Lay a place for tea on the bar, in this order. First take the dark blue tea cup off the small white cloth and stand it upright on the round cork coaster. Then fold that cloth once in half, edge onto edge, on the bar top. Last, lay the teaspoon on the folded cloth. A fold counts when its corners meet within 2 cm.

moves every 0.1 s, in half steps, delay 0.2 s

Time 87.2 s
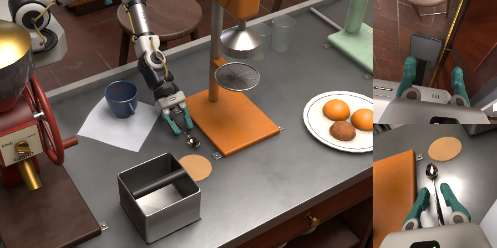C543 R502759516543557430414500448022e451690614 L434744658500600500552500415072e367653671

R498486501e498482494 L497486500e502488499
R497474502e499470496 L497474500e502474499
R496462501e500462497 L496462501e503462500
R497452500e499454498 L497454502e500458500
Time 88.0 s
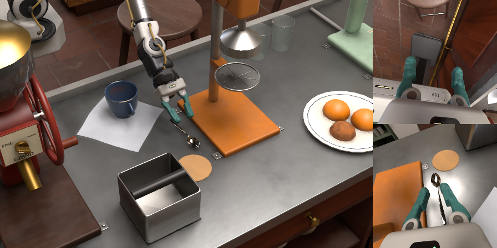C543 R502746516543557430414500448022e450678613 L434732658500600500552500415072e366644671

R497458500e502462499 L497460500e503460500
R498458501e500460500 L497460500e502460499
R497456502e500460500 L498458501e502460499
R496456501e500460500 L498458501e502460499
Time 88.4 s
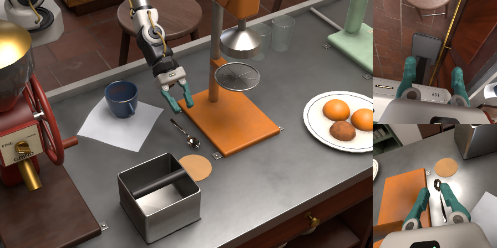C543 R502737516543557430414500448022e450669613 L434723658500600500552500415072e366634671

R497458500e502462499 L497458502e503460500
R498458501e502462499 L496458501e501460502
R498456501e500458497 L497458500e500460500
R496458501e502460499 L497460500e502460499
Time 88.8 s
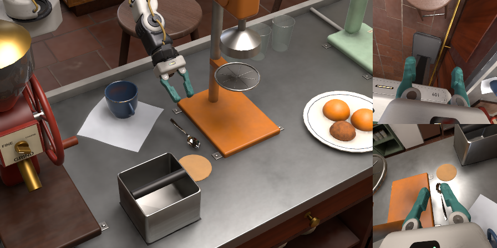C543 R502729516543557430414500448022e450660613 L434714658500600500552500415072e366626671

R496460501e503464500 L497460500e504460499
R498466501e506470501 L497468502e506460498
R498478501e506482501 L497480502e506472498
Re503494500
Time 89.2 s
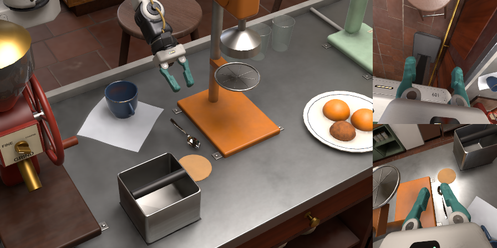C543 R502720516543557430414500448022e450651613 L434706658500600500552500415072e366617671

hold
hold
hold
hold
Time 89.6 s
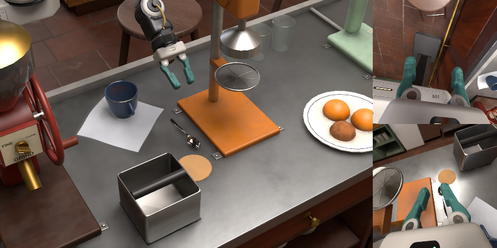C543 R502719516543557430414500448022e451649613 L434705658500600500552500415072e367613670

R486502508508506497500
R469508515517514496503
R450514523524524493500
R436520530533534491505
R428524536538538491500
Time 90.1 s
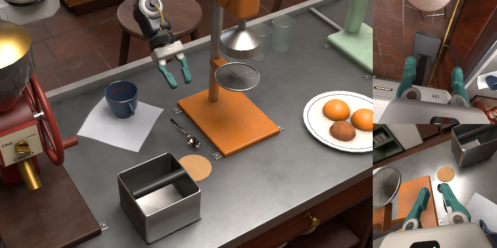C543 R499720517540560431412504453022e449646612 L434704658500600500552500415072e367613670

R423526539541540489500
R419528542542542487500
R419526542544542489504
R422526542544540489500
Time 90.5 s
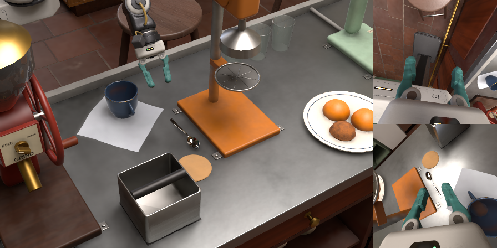C543 R485725524528575440404521481027e441632604 L434704658500600500552500415072e367613670

R422526542544542489503
R421526543544542489500
R423524544542540487500
R430522539539536490500
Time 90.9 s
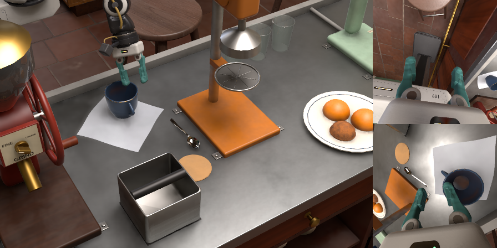C543 R468732533519589458406529519034e429622591 L434704658500600500552500415072e367613670

R439518535535532490500
R455514527527524493500
R471508518518516495503 L498498501
R484504509510508498503
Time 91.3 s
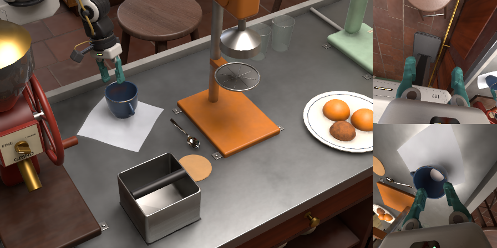C543 R454737542519596479418527551034e416618577 L434704658500600500552500415072e367613670

R493500505504504499503
R497498502502502499503
R498498501500500500500
hold
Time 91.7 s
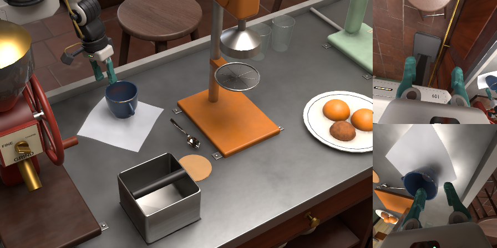C543 R450738544519597485423524559037e412618573 L434704658500600500552500415072e367613670

hold
hold
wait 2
R501514502
R504532499
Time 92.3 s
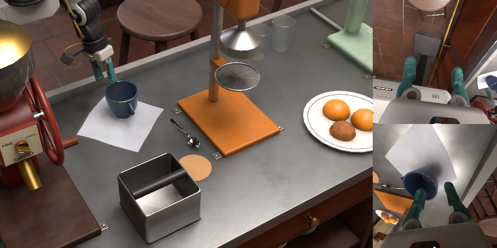C543 R450738544519597485423524559037e412618573 L434704658500600500552500415072e367613670

R504542499
R504542499
R502538499
R500530500
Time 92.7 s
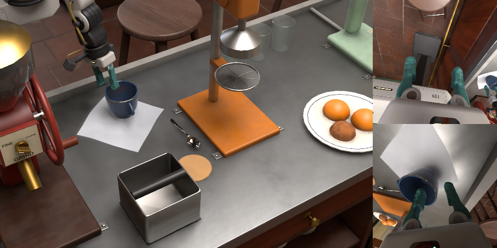C543 R451744543519597486423524559037e417622570 L434704658500600500552500415072e367613670

R498516501
hold
hold
R498498501500500500463
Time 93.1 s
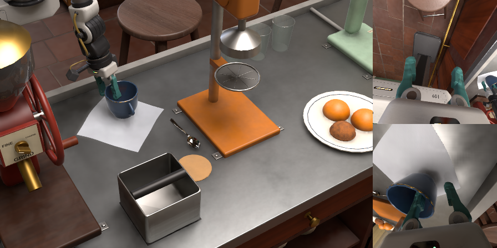C543 R452751543519597486423524559037e423626566 L434704658500600500552500415072e367613670

R498498501
hold
hold
hold
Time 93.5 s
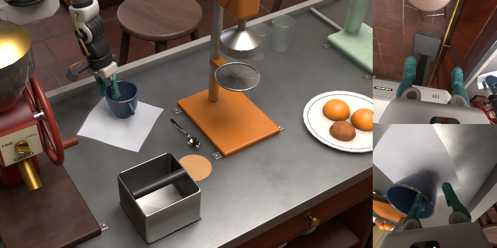C543 R452751543519597486423524559018e423626567 L434704658500600500552500415072e367613670

hold
R497494500
R497476500
R500456500
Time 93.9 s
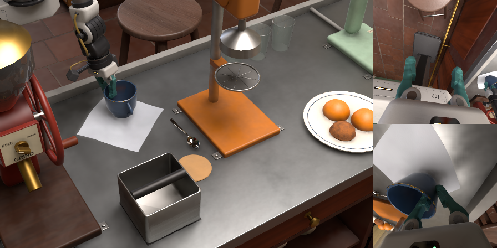C543 R452751543519597486423524559002e423626567 L434704658500600500552500415072e367613670

R509440491
R518436477
R541456454
R562482432
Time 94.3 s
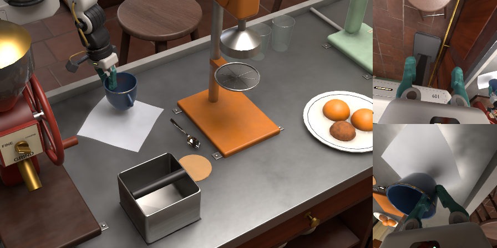C543 R453742542519597485423524559002e417621570 L434704658500600500552500415072e367613670

R573496422
R574498421
R573498422
R571498423
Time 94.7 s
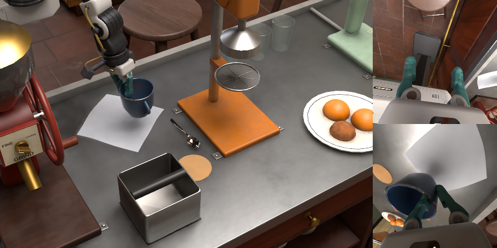C543 R464738529518597486423523560002e417625564 L434704658500600500552500415072e367613670

R571498421
R571500421
R574500421
R572500425
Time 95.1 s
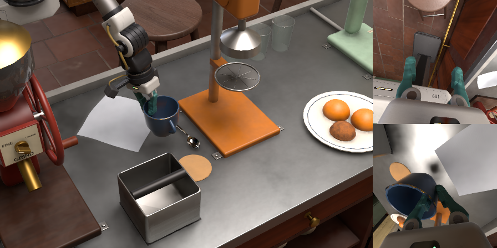C543 R483738510518597487423523560002e424636555 L434704658500600500552500415072e367613671

R564508431
R551518444
R530526469
R510528490
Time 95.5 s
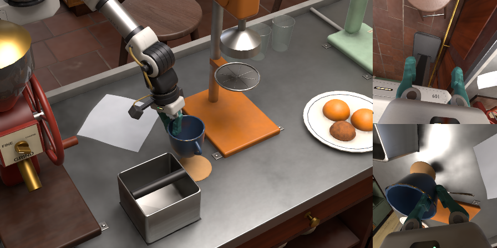C543 R496740496518597487423522560002e432655548 L434704658500600500552500415072e367613671

R500516500
hold
R497498502
R498498501499500498500
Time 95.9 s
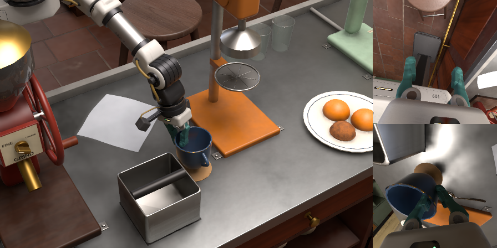C543 R500745491519597486423524559002e435666547 L434704658500600500552500415072e367613671

hold
hold
hold
R496500501
R496506501
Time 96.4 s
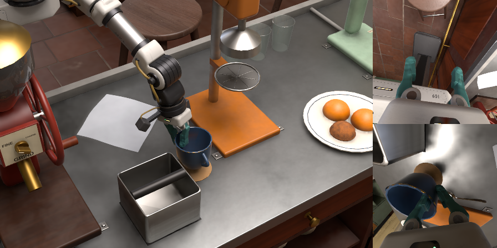C543 R500746491519597485423524559002e435666547 L434704658500600500552500415072e367613671

R496508501
R496508501
R496506501
R496506501
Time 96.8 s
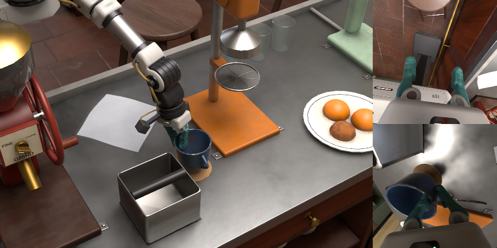C543 R500748491519597486423524559002e435667547 L434704658500600500552500415072e367613671

R497508500
R498508501
R497508502
R497506502
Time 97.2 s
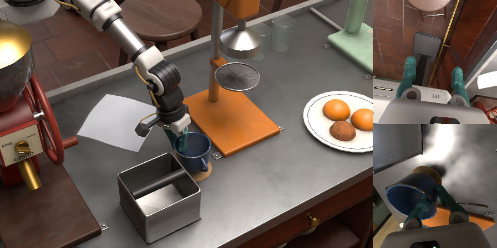C543 R500750491519597485423524559002e435668547 L434704658500600500552500415072e367613671

R497496502
hold
hold
hold
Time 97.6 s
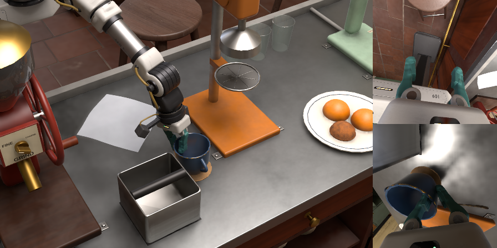C543 R500751491519597485423524559002e435669547 L434704658500600500552500415072e367613671

hold
hold
R498496501500500500524
hold
hold
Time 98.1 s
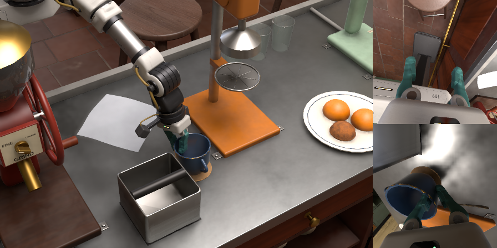C543 R500751491519597485423524559002e435669547 L434704658500600500552500415072e367613671

hold
R496498501
hold
hold
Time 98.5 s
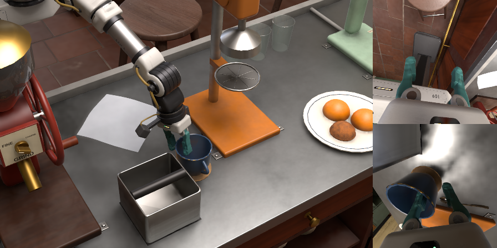C543 R500751491519597485423524559030e435669547 L434704658500600500552500415072e367613671

hold
R493476505
R491452509500500500503
R484432516
R476432529500500500515
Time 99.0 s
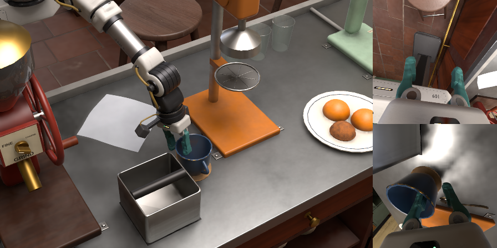C543 R499749491519597485423524559030e435668547 L434704658500600500552500415072e367613671

R459458560501498502500
R442490595502494503508
R434514607506488508500
R432526611509484513508
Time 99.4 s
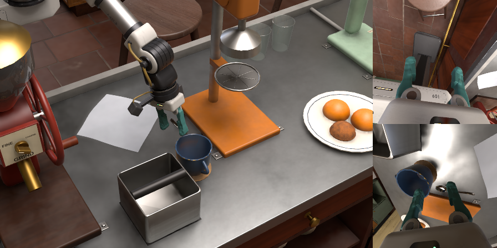C543 R495738498519597485423524559045e431650550 L434704658500600500552500415072e367613671

R433534610510480518500
R432536611510478518508
R432536609510478518500
R434536605511478516503
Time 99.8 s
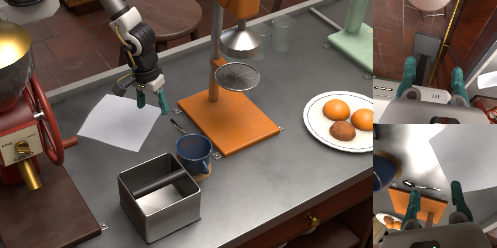C543 R481743521513599491415516551061e427636557 L434704658500600500552500415072e367613670

R446544584509482513500
R461552559507488510500
R480550531505494507500
R491540511
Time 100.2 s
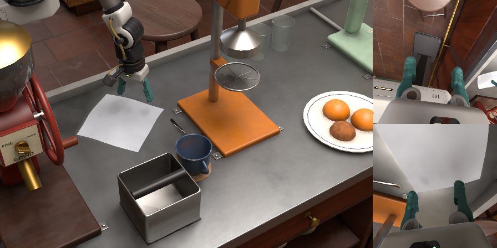C543 R468751542503600498407504538072e428633561 L434704658500600500552500415072e367613670

R497520502
hold
hold
hold
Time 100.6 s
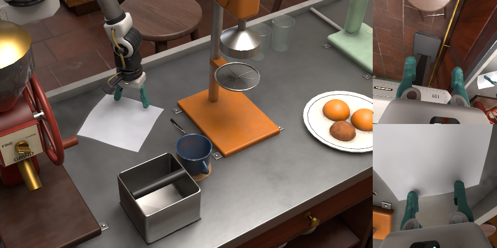C543 R466760546500600500406500535072e432638560 L434704658500600500552500414072e367613670

hold
R500500500
R500502500
R498504501
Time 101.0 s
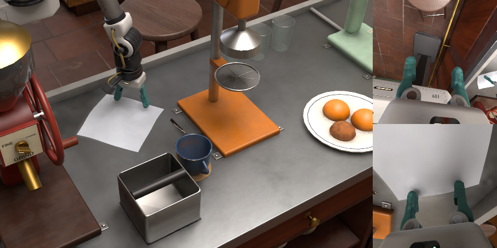C543 R465760546500600500406500535072e432638560 L434704658500600500552500415072e367613670

hold
R498502501
R498502501
R498504501
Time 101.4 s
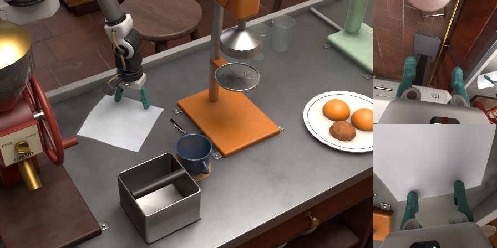C543 R466761546500600500406500535072e432639560 L434704658500600500552500415072e367613670

hold
hold
hold
R503502505500512500500
R511502509500524500500
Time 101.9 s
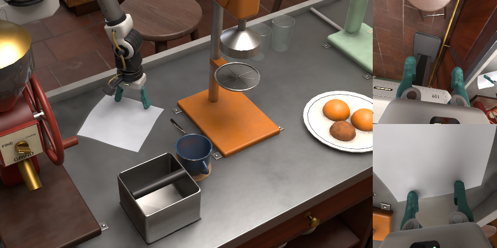C543 R466761546500600500406500535072e432639560 L434704658500600500552500415072e367613670

R516502513500528500500
R515502514500530500500
R514502512500530500500
R514502512500530500500
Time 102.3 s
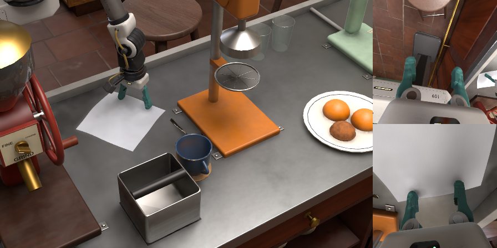C543 R468761547500600500412500548072e434640562 L434704658500600500552500415072e367613670

R515502514500532500500
R515502514500532500500
R516504513500530500500
R514504512500528500500
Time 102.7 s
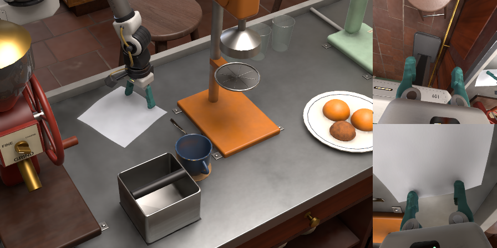C543 R471761550500600500425500567072e437640565 L434704658500600500552500415072e367613670

R509502509500518500500
hold
hold
hold
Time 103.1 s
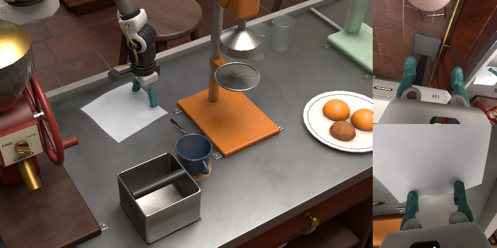C543 R474761552500600500439500579072e439641568 L434704658500600500552500415072e367613670

R498504501500500500490
hold
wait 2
R496504501500500500497
hold
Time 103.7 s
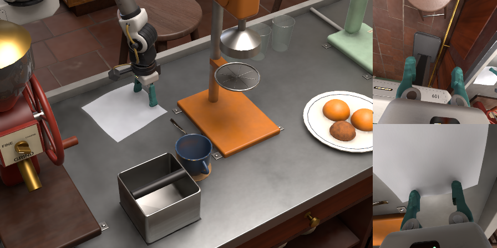C543 R475761552500600500439500580062e440640568 L434704658500600500552500415072e367613670

hold
hold
R498504501500500500490
hold
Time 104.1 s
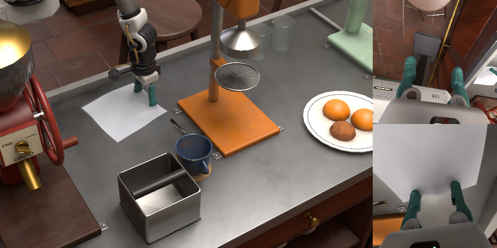C543 R474761552500600500439500580060e439640568 L434704658500600500552500415072e367613670

R496504501500500500497
hold
hold
hold
